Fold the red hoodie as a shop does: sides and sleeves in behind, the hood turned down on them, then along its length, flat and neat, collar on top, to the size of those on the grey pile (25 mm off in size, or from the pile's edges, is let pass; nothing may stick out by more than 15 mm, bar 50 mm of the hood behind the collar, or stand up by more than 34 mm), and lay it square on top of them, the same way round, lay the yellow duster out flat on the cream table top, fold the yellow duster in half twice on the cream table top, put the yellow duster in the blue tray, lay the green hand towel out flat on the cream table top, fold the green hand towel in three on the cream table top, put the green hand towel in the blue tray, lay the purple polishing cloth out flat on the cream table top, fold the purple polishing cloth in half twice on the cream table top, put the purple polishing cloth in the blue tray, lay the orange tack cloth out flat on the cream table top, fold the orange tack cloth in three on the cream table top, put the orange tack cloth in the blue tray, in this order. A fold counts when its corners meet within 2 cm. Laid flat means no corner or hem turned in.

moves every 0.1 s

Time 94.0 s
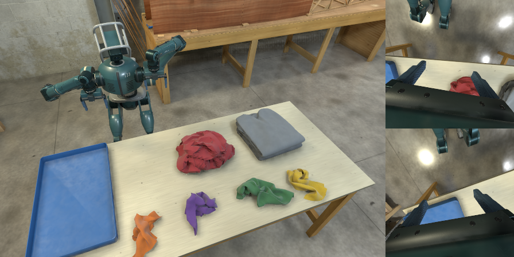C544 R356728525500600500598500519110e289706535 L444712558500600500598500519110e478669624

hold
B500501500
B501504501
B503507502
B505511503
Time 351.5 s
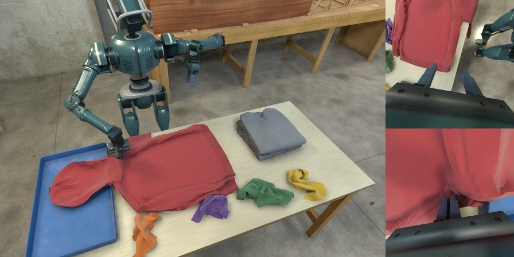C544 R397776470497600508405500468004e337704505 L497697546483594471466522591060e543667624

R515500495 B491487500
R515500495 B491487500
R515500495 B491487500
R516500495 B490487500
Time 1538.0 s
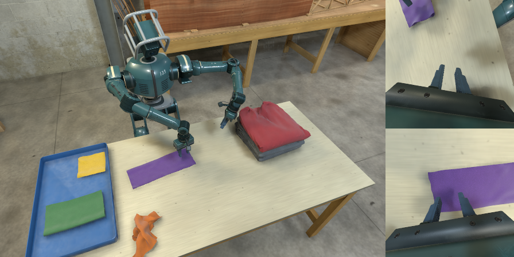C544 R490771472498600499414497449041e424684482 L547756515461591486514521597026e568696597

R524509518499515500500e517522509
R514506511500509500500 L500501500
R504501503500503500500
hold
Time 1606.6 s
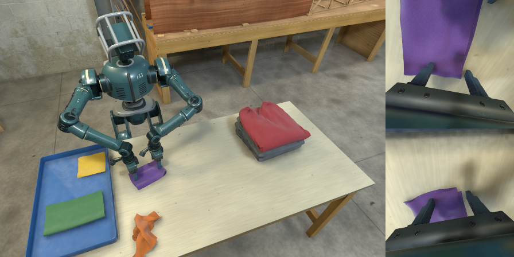C544 R416784444502600496448505585075e350693458 L447784463497600494448504586075e505709513

R500506500 L501506500
hold
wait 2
L501504501
R500506500501500500496 L501505501501500501496
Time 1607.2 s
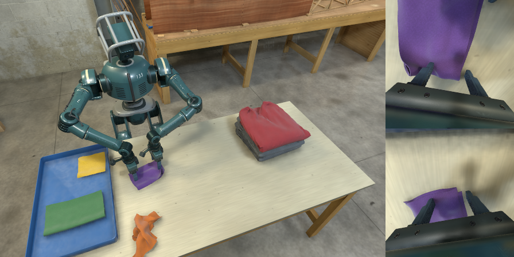C544 R416784444502600495448505585075e350693458 L447784463497600493448504585075e505710513

R501506499 L501505500
R501506498501500501492 L502505499501500500492
R501506499
R501506499501500500494 L503505498500500500488
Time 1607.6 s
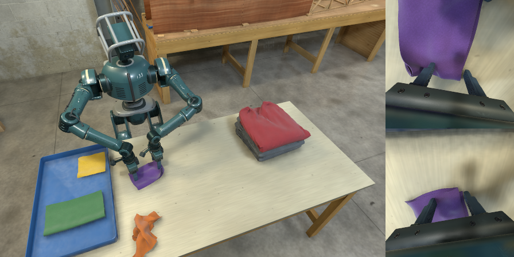C544 R417784443502600495448506585063e351693458 L447784463498600493448505586066e505710513

R501506499 L503505498
R501506499501500500495 L503505498501500500492
R501506498 L503505497
R500506499501500501495 L502505499501500500497
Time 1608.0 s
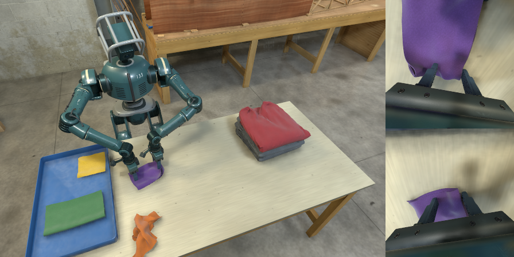C544 R417784442503600494448506585054e351694458 L448784462498600493448505586055e505710513

R501506499 L503504498
R500506499501500500496 L503504498501500500496
R500506499 L503505498500500500500
R500506499501500500496 L502505499500500500495
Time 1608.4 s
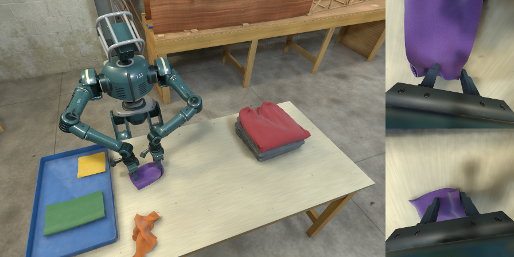C544 R418784441503600494448507585047e351694458 L448784461498600492449506586047e505710513

R501506498 L503505498
R500506499501500501495 L503505498501500500496
R500506499 L503505498
R500506499501500500496 L503505499500499500496
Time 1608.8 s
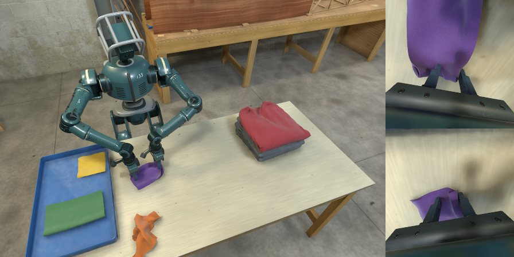C544 R418784440503600493448507585042e352694458 L449784460498600492449506586042e505710513

R500506499500500500500 L503505498
R500506499500500501496 L502505499500500499496
L502505499
R500506499501500500495 L502505499500500500495
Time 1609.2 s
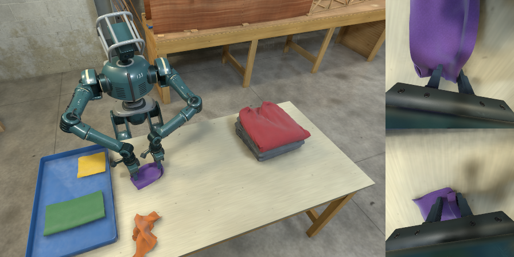C544 R419784440504600492448509585032e352694458 L449784460499600490449508585031e505710512

R500506498500500499500 L503505498500500500500
R500506498500500500493 L503504498500500499495
R500506498500500500500 L503504498
R500506499500500500500 L503504498500500499500
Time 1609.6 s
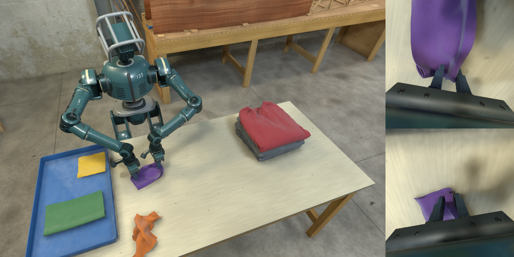C544 R419784439505599491449511585026e352694458 L450784459500599489449509585026e505709512

R499506499
R500501499 L500501499
hold
R500502499500500500504 L500501500500500501504
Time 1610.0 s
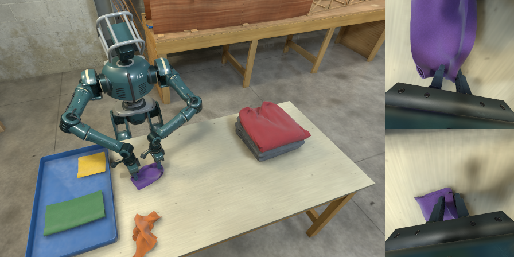C544 R419784439505599491449511585025e352694458 L450784459500599489449509585026e504709512

hold
hold
R500501500500500500496 L501501500500500500495
hold
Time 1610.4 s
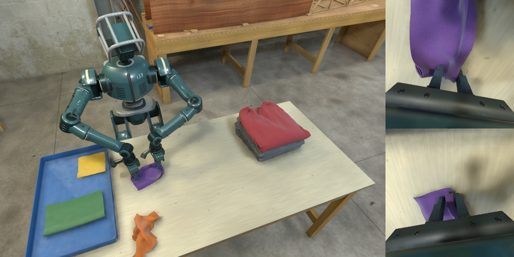C544 R419784439506599490449511585026e352694458 L450784459499599489449509585026e505709512

R499502500
R499503500501500501500 L500502500
R499503500 L500503500
R499503499 L501503499500500499500
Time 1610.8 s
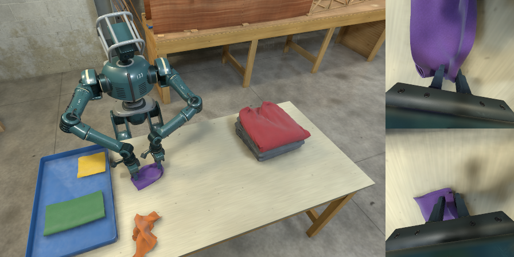C544 R419784439505599491448511585026e352694458 L450784459500599489449509585026e505709513

R500503498500500500494 L502503498500500499495
R500503497499500499500 L502503498499500499500
R500503497 L502503498
hold
hold
